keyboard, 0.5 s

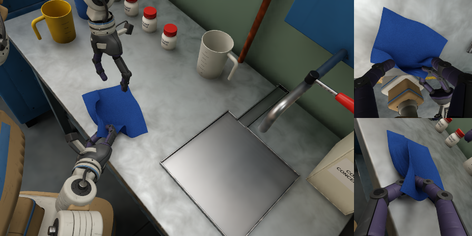R -121 664 370, 8 41 91, 85 -51 16, 0, tips 0 -5 145, 0 6 147. L -105 583 477, 11 97 -23, 77 -23 -59, 60, tips 0 39 146, 0 -38 146. Camera 1490, 10 84 53, 99 -12 0

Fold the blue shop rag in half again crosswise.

L> d41 f42 s36 i13 e16 l2
